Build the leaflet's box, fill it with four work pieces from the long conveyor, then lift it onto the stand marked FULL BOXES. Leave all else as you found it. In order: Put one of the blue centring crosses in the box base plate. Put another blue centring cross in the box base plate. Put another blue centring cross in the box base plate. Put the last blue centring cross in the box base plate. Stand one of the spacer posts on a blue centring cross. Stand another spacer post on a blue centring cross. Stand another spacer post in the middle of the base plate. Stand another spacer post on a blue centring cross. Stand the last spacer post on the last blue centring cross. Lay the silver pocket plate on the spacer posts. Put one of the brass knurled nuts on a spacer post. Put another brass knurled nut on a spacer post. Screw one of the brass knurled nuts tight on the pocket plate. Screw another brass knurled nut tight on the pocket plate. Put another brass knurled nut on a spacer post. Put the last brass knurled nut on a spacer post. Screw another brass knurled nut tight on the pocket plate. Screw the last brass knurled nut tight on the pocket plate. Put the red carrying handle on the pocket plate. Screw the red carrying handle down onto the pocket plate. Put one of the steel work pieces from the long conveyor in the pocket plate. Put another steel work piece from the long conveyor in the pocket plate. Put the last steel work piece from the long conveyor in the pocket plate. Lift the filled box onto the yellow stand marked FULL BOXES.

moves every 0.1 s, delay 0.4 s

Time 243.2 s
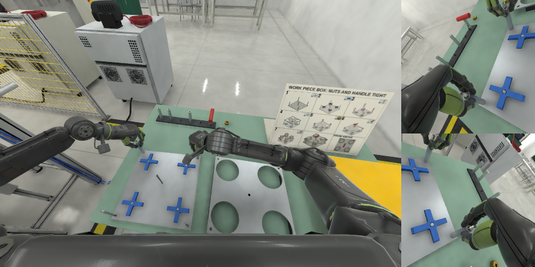C552 R495628328499600505444495583006t515535624i523555625m506558625r490543556l478542551e584596295 L427628336502600503428503431006t515465624i524447625m506442625r490458556l478458551e369569256 E500552

Rt500495500i500505500m500505500 Lt500505500i501494501m500495500
Lt500506500i500489500m500495500r500500503l501502502
Rt500498500i500505500m500503500r500499502l500499501 Lt500502500i500492500m500497500r500501504l500501503
Rr500497503l501497503 Lr500502507l501502506
R501498499i500503500r500498506l500499504 L501497499m501500500r500500504
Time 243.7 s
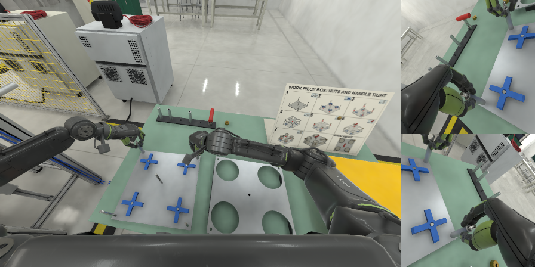C552 R495628328499600505444495583011t515533624i524557625m506561625r490543556l478542551e584596295 L427628336502600503428503431011t516468624i524445625m506439625r490458556l478458551e369569256 E500552

R501490499r500499504l500499503 L501489499r500500503l500500503
R501480499r500500503l501499505 L501480499i499500500r500500502l500500502
R501473499r500500502e498487510 L501474500r500500502
R501472499r500500502l501500504e497485511 L501471500r500500502
R501474500r500500502l500500502 L501474499r500501501l501500501
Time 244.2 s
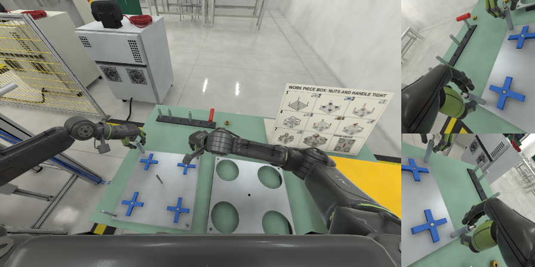C552 R495628328499600505444495583019t515530624i524563625m506565625r490540559l478540553e584596295 L427627336502600503428503431021t516471624i524436625m506435625r490459563l479461557e369569256 E500552

R501479499r500500502 L501479499r500501501
R501488499r500500502 L501487499
hold
R501499499
hold
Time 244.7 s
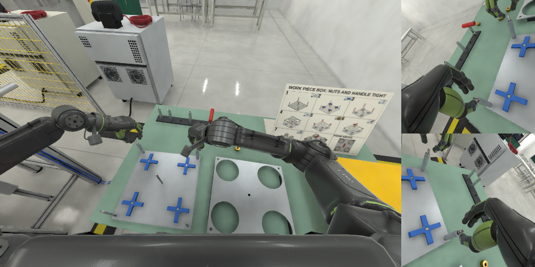C552 R495616328499600505445495583019t515530624i524564625m506565625r490540564l479539559e583591300 L427615337502600503428503431021t516471624i523435625m507435625r490459565l479461559e368565256 E500552

L502499501t499504500i500496500m500496500
L507499511
L513499523t500503500e510512526
L517499534499500501500
L520498540
L522498543
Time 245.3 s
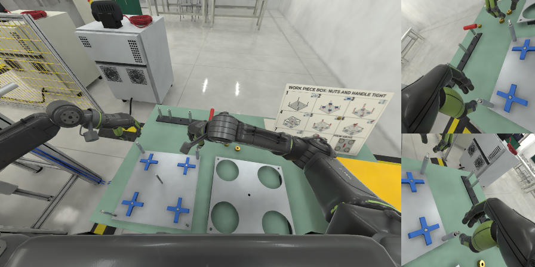C552 R495613328499600505444495583019t515530624i524564625m506565625r490540566l479539560e582589301 L427612337502600503428504431022t515471624i523435625m507435625r490460566l479461559e368565256 E500552

L521498543500500500500
L521498542
L522499543500500501500
L522500543
L521501543500500501500
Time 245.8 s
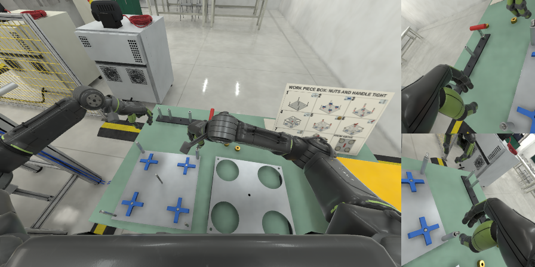C552 R495612328499600505444495583019t515530624i524564625m506565625r490540566l479539560e582589301 L436612355501600502428502431028t515474624i523432625m507432625r490460566l479461559e378573275 E500552

L520504542
L520507540
L516512531
L511514521
L504510511
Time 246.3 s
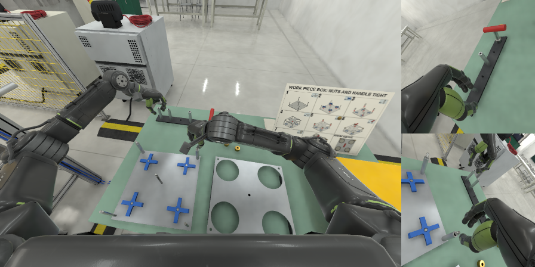C552 R495612328499600505444495583019t515530624i524564625m506565625r490540566l479539560e582589301 L447613379501600500428500431028t515474624i523432625m507432625r490460566l479461559e397575296 E500552

hold
L500499499500500500500
L500499498
hold
L500500498
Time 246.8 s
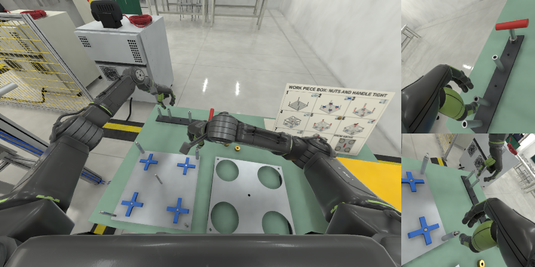C552 R495612328499600505444495583019t515530624i524564625m506565625r490540566l479539560e582589300 L454619394501600500427500431028t515474624i523432625m507432625r490460566l479461559e415574307 E500552

L499509496
L499517494e497506496
L499518495
L500513497
L501507498
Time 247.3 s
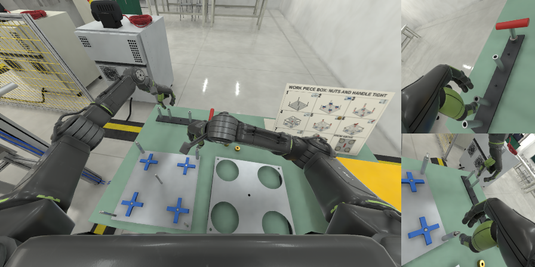C552 R495612328499600505444495583019t515530624i524564625m506565625r490540566l479539560e582589301 L454619394501600499427500431028t515474624i523432625m507432625r490460566l479461559e415574307 E500552

hold
hold
Lt500495500i500505500m500505500
hold
Li500505500m500505500
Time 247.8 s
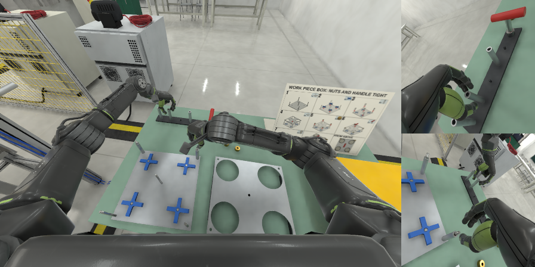C552 R495612328499600505444495583019t515530624i524564625m506565625r490540566l479539560e582589301 L453627393501600499427500431028t515474624i523432625m507432625r490460566l479461559e414577305 E500552

Lt500496500i500505500m500505500
Li500505500m500505500
Lt500497500i500506500m500505500
Lt500497500m500504500
Lt499500500i500501500m500501500
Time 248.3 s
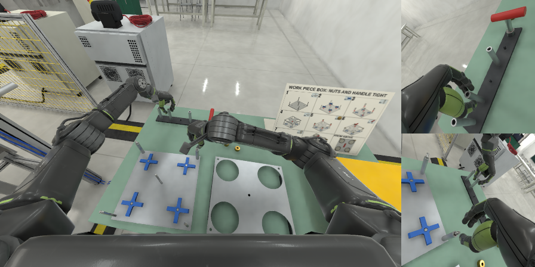C552 R495612328499600505444495583019t515530624i524564625m506565625r490540566l479539560e582589301 L453627393501600500427500431018t515470624i523437626m507437625r490460566l479461559e414577305 E500552

Lt500495499i500502499m499502499r500500499
Lt501489497i499504498m499504498r500500497l500500497
Lt501486495i499506497m499506496
L501495498m500506497r500500497
L501489498t501488496i499508498m500507497r500500497l501499498
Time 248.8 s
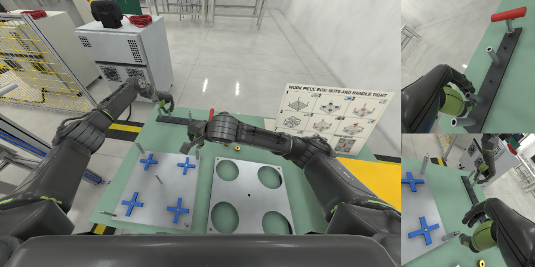C552 R495612328499600505444495583019t515530624i524564625m506565625r490540566l479539560e582589301 L453627393501600500427500431011t515468625i524442626m507441626r490460566l479461559e414577306 E500552

L500482499l501499498
L501477499r500500497l501499498
L501473498l500500498
L500468498t502488496r500499497l500500498
L500461499
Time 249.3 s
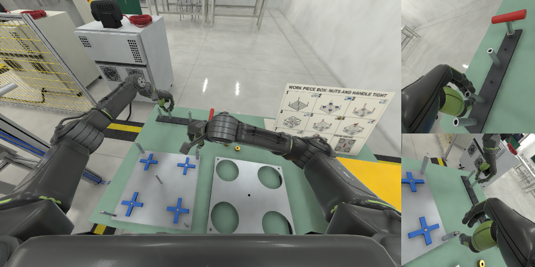C552 R495612328499600505444495583019t515530624i524564625m506565625r490540566l479539560e582589301 L453623393501600500427500431007t515465623i524444625m506443625r490460561l479460555e413576306 E500552

L501457499r500499498l500499498
L501461498
L501470498
L501482499t503488496r500499499l500499499
hold
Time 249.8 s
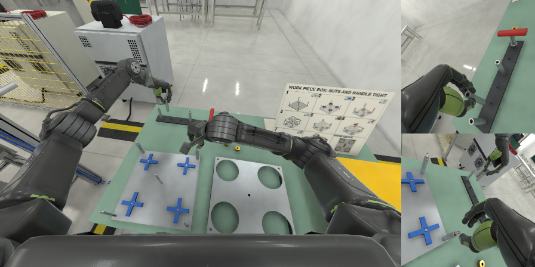C552 R495612328499600505444495583019t515530624i524564625m506565625r490540566l479539560e582589301 L453607393501600500428500431007t515465624i524444625m506443625r490459558l479460553e412570306 E500552

hold
hold
hold
hold
L500499498
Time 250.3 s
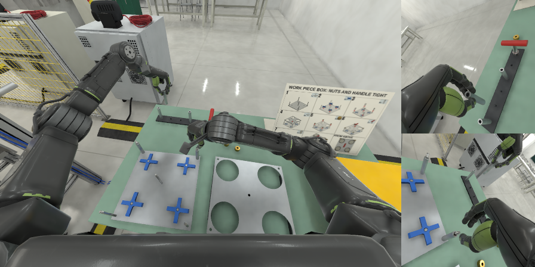C552 R495612328499600505444495583019t515530624i524564625m506565625r490540566l479539560e582589301 L453597393501600500428500431007t515465624i524444625m506443625r490458556l478458551e412564308 E500552

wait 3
L501499483500505500500
L502499467500510500500e476507486
L501499455501513499500
L501498448500516499500
L501499445500517499500
L502499446500517499500i498508497m500506498r499499500
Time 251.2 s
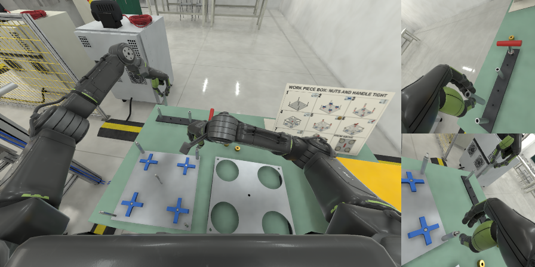C552 R495612328499600505444495583019t515530624i524564625m506565625r490540566l479539560e582589300 L453597388500600499424500435007t515465624i524444625m506443625r490458556l478458551e409565306 E500552

L503499445499517499500
L503498445499517498500e478504477
L502499446499518498500e480501478
L502499446499518499500
L502499445499517499500
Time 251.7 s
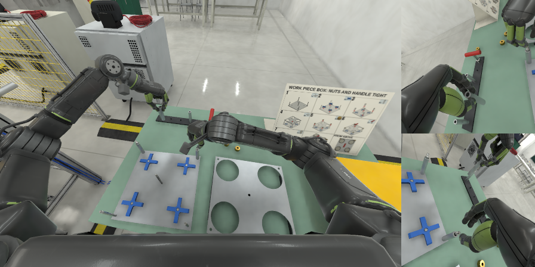C552 R495612328499600505444495583019t515530624i524564625m506565625r490540566l479539560e582589301 L454598361502600501409502459007t515465624i524444625m506443625r490458556l478458551e393571294 E500552

L502499445499517499500
L503498446499517499500
L503498446499517499500
L502499446499517499500
L502499448499517500500
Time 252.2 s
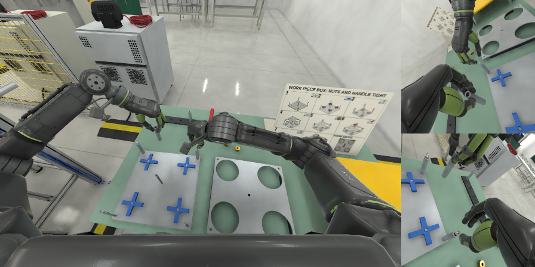C552 R495613328499600505444495583019t515530624i524564625m506565625r490540566l479539560e582589301 L455598332503600499401503490007t515465624i524444625m506443625r490457556l478458551e382572282 E500552

L502499456499514500500e493495488
L502499466499511499500e495494491
L502499481499506499500
L501499493499502500500
hold
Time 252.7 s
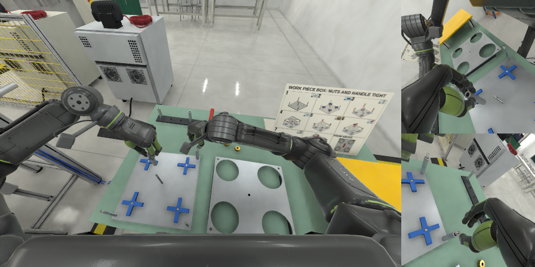C552 R495613328499600505444495583019t515530624i524564625m506565625r490540566l479539560e582589301 L456598305503600498402504521007t515465624i524444625m506443625r490457556l478458551e375571271 E500552

hold
hold
hold
L501503500
L501508501501500499500
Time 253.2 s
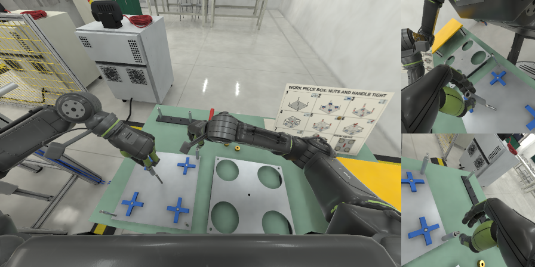C552 R495613328499600505444495583019t515530624i524564625m506565625r490540566l479539560e582589301 L456598298504600496404505528007t515465624i524444625m506443625r490457556l478458551e374570268 E500552

L501510501
L501509501501500499500
L501507500
L501505499
L501503499
L501503499
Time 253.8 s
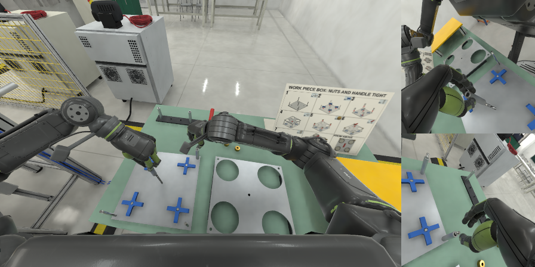C552 R495613328499600505444495583019t515530624i524564625m506565625r490540566l479539560e582589301 L456602299505600497404506528007t515465624i524444625m506443625r490457556l478458551e373571267 E500552

L501504499
L501504499
L501503499
hold
hold
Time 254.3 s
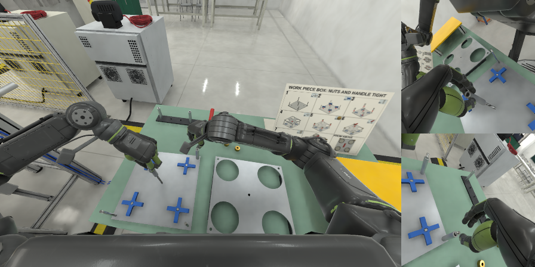C552 R495613328499600505444495583019t515530624i524564625m506565625r490540566l479539560e582589301 L456605299505600497404506528007t515465624i524444625m506443625r490457556l478458551e373572266 E500552

hold
L501511499
L501525499
L501532498
L501532499
L501530499
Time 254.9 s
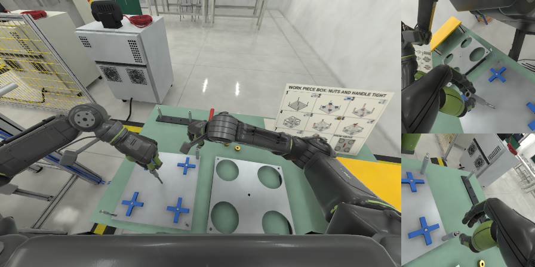C552 R495613328499600505444495583019t515530624i524564625m506565625r490540566l479539560e582589301 L456606299505600497404506528007t515465624i524444625m506443625r490457556l478458551e373572266 E500552

L501526498
L500519498
L500512498
L501506498t503489497i497508496
hold
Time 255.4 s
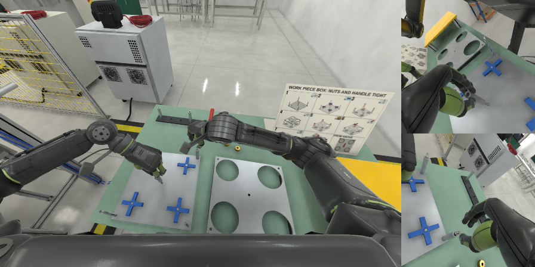C552 R495613328499600505444495583019t515530624i524564625m506565625r490540566l479539560e582589301 L456622299505600497404506528007t515465624i524444625m506443625r490457556l478458551e374577263 E500552

hold
L500499499
Lt503491497i499506498m500504498
Lt501497499i500502499m500502499
Lt500501500i500499500m500499500
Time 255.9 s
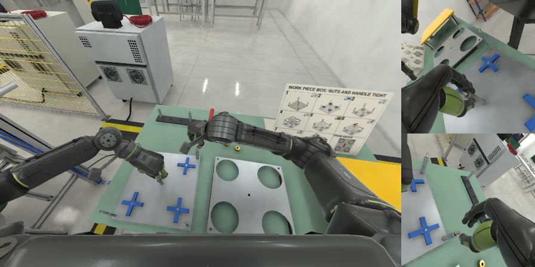C552 R495613328499600505444495583019t515530624i524564625m506565625r490540566l479539560e582589301 L456629299505600497404506528007t515465624i523444625m506443625r490457556l478458551e374579263 E500552

Lt500503500i500497500m500497500
Lt500505500i500496500m500496500
hold
Lt500501500m500498500
Li500498500m500497500r500501502l500501502
L501497499t500500501i500497500r501503504
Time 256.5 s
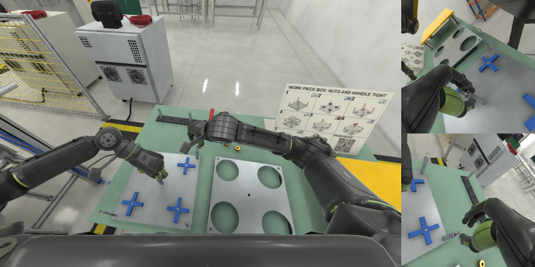C552 R495613328499600505444495583019t515530624i524564625m506565625r490540566l479539560e582589301 L456629299505600497404506528012t515468624i523442625m506440625r490457556l478458551e374579263 E500552

L501490499r500502506l501502505
L501481499r500501504l501501503
L501474500l501502504
L501471500r500500502l501502503
L501474499r500500502
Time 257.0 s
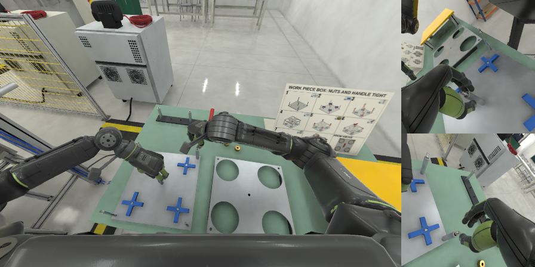C552 R495613328499600505444495583019t515530624i524564625m506565625r490540566l479539560e582589301 L456628299505600497404506528018t515470624i523438625m506436625r490459558l478459552e374579263 E500552

L501479499r500500502l500500502
L501488499r500500502
Lr500500502
L501499499
hold
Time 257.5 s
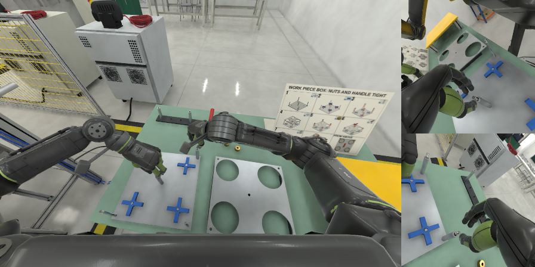C552 R495613328499600505444495583019t515530624i524564625m506565625r490540566l479539560e582589301 L456616299505600497404506528020t515470625i523436625m506436625r490460564l479462558e374575264 E500552

hold
hold
hold
L501499500
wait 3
R499499507500502500500t500496500i500504500m500504500 L499499513500494500500t500504500i500495501m500496500e500497503
R498499516500503500500 L496499527500488501500
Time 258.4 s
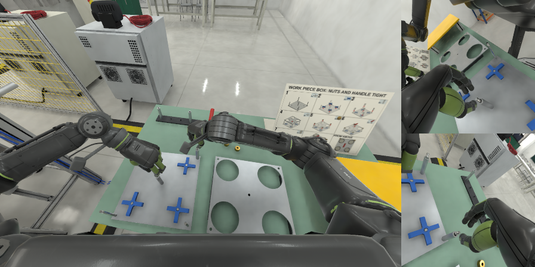C552 R495613328499600505444495583019t515530624i524564625m506565625r490540566l479539560e582589301 L456613299505600497404506528020t515470625i523436625m506436625r490460566l479461559e374575265 E500552

R496499523500504500500 L494499539500484501500
R496499526499504501500 L493499545501482501500
R495499529499505501500 L492499547501480501500
R495499530500505500500 L492499548500479501500
R495498531500505500500 L493499548500480501500
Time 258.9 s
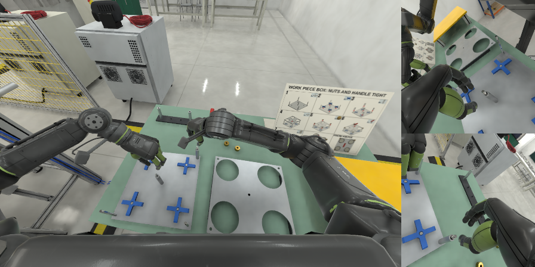C552 R494613335499600504448496585027t515526624i524567625m506568625r490540566l479539560e580589303 L454613310505600498401505513028t514474625i523432626m506432625r490460566l479461559e374574267 E500552

R495498531500505501500 L493499548501480502500
R496499531500506500500e486491508 L493499548501479502500
R496499531500506500500 L493499548501479501500
R495499531500505501500 L492499548501480501500
R495500531500505501500 L492499548500480502500
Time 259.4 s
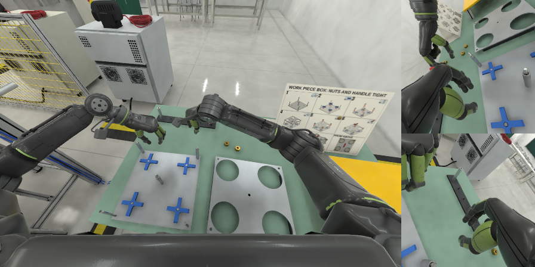C552 R491612350499600503455497589027t515526624i524568625m506569625r490540566l479539560e574587305 L450613333504600499402504480028t514474625i523432626m506432625r490460566l479461559e378576273 E500552

R495500531500506500500 L493499548500480502500e517497523
R495500531500506500500 L493499548501479501500e518495523
R495501531500505500500 L492500548501479501500
R495503530500505501500 L493501548500480501500
R496506528500505501500 L493504548500480502500
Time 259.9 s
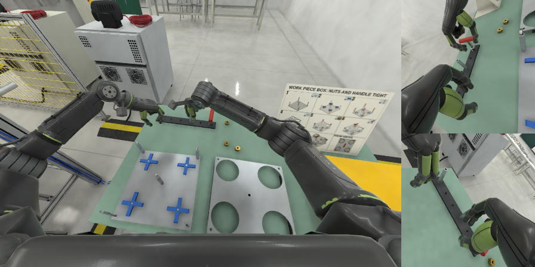C552 R487613369499600501466499594027t515526624i524568625m506569625r490540566l479539560e563582310 L445613363502600499419501441028t514474625i523432626m506432625r490460566l479461559e387577286 E500552

R497507525501504500500 L494506545500481502500
R497509518501503500500 L495511536501484501500
R498510511501502500500e487494501 L497514524501489501500
R500506504 L498509512501494501500
hold
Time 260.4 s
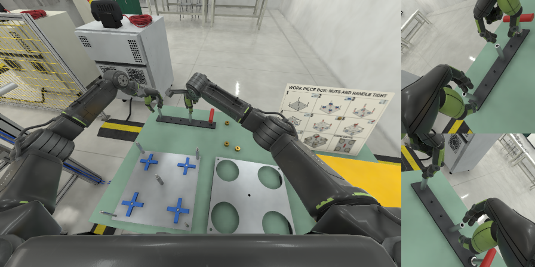C552 R485615384498600500474500596027t515526624i524568625m506569625r490540566l479539560e553578311 L440615386501600499444500417028t514474625i523432626m506432625r490460566l479461559e398575296 E500552

hold
L502499498
hold
hold
R501509499e498500500 L501508498
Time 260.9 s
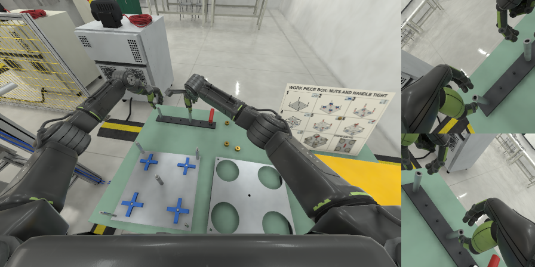C552 R484619388499600501476499597027t515526624i524568625m506569625r490540566l479539560e547576312 L439619396501600499456500410028t514474625i523431626m506432625r490460566l479461559e407575302 E500552

R502518498499501501500e499500500 L502516497501500501500
R502519498e499501499 L502517497
R501513499e498500499 L502511498
R501506499 L501506498
hold
